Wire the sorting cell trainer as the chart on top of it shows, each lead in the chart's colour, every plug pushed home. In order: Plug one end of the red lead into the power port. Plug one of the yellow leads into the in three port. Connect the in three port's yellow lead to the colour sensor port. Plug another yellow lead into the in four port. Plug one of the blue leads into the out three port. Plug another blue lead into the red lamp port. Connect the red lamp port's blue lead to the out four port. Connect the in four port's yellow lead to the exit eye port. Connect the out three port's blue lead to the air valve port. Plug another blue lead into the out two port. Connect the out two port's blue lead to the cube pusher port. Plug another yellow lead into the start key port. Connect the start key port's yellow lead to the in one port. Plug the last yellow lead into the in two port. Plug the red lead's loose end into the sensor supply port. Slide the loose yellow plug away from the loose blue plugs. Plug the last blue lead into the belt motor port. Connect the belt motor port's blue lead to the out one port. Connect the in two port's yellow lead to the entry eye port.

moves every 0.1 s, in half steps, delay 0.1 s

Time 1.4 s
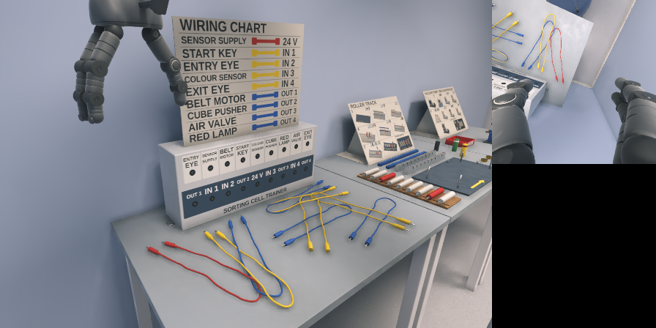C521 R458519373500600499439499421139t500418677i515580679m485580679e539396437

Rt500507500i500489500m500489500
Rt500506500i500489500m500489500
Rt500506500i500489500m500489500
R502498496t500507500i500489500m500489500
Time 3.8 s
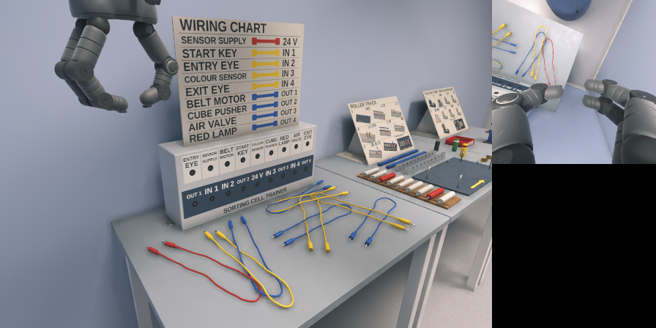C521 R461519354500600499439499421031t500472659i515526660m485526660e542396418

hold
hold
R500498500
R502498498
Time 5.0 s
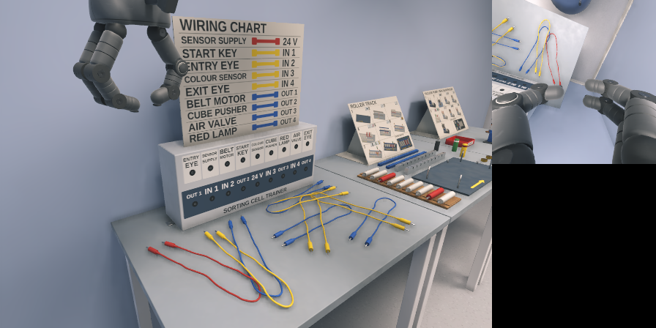C521 R463520365495600503437499423032t500472659i515526660m485526660e550398426

R521510558507504507500
R524512564509504509500
R528512570509506509500
R533512571509506509500e554522545
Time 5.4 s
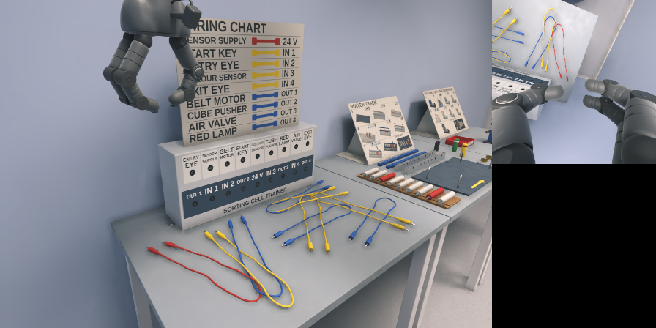C521 R468523378489599508435499424032t500472659i515526660m485526660e559400434

R537512573509506509500e558526547
R541514575511506509500e563526549
R545514574511506511500e566526546
R547514574511506511500e570528544
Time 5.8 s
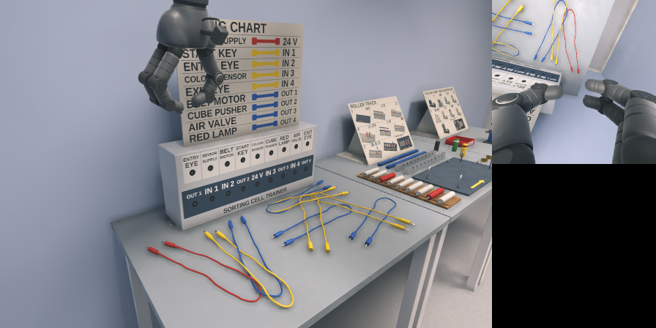C521 R475526395483597514431499427032t500472659i515526660m485526660e572405444

R551514574511506509500e572530542
R555514571513506509500
R556514569513506511500
R558514565513506511500
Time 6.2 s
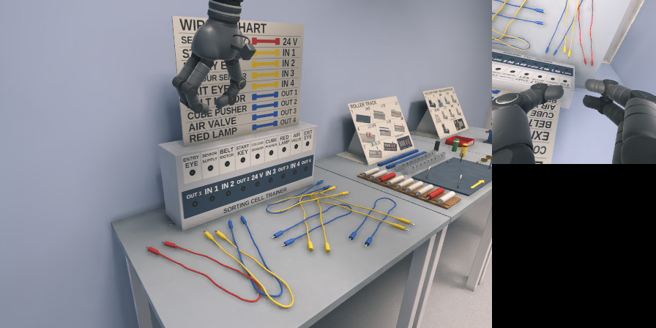C521 R486530411477595523428499430032t500472659i515526660m485526660e588410452

R560512563511508509500
R560510559511508509500
R561510553511506509500e583536529
R563510549513506507500e581536527
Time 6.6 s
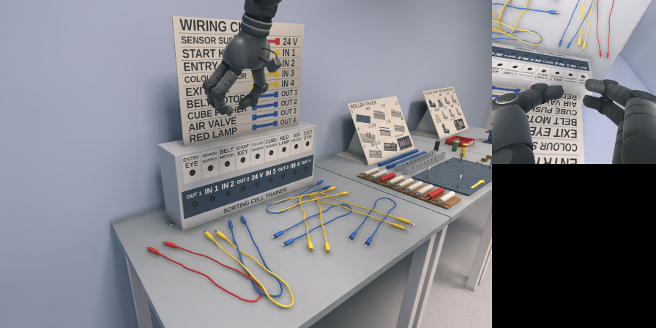C521 R498533425471591531425499434032t500472659i515526660m485526660e605415459

R560510545513506507500
R558508541511506507500
R558506537511506507500
R555504531511506507500
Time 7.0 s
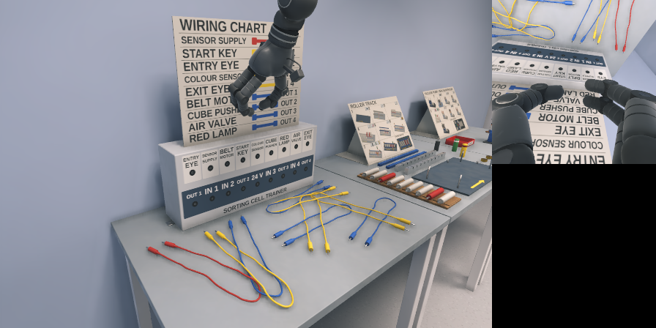C521 R511535435468586539422499437032t500472659i515526660m485526660e620421462

R551504528509506505500
R548504522509504505500
R546502520509504505500
R539500514506504503500
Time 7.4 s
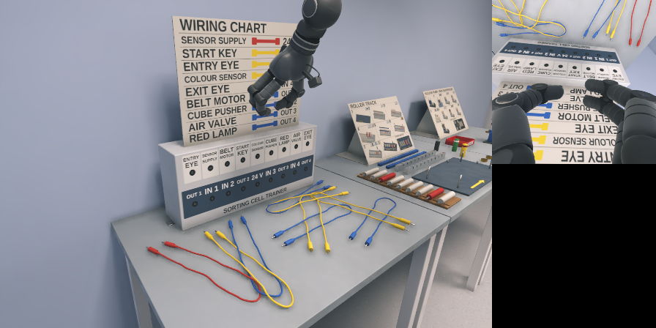C521 R521536442465582545420500439032t500472659i515526660m485526660e632425464

R533500513506504503500
R529500507
R525500506504502502500
R518498504504502502500
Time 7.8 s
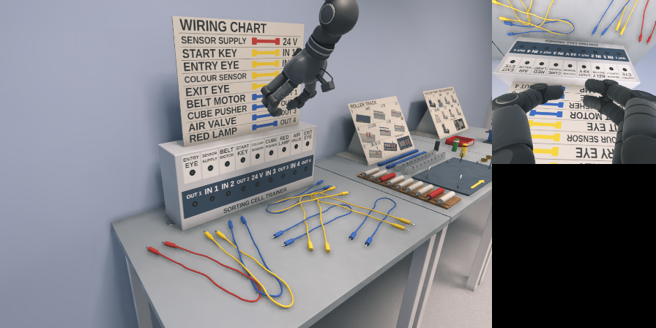C521 R528537445464580548419500441032t500472659i515526660m485526660e639427464

R512498501
hold
hold
R502498496
